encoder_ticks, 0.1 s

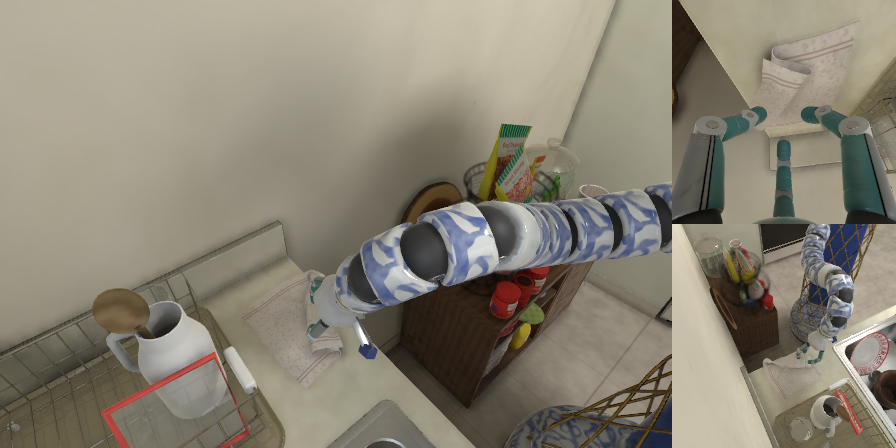R joints -59 13 28 19 15 -38 21, 833 17 991, 39 -34 -86, 92 20 34, 46, tips 0 -31 147, 27 15 146, -27 15 147. Torso joints 669. Camera 733 441 1573, 12 -76 -64, -99 -12 -4
1378,2196,2371,2263,2214,1618,2289,46,0,-31,147,27,15,146,-27,15,147,669

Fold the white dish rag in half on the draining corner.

1350,2230,2343,2214,2079,1632,2257,46,0,-31,147,26,15,146,-28,15,147,669
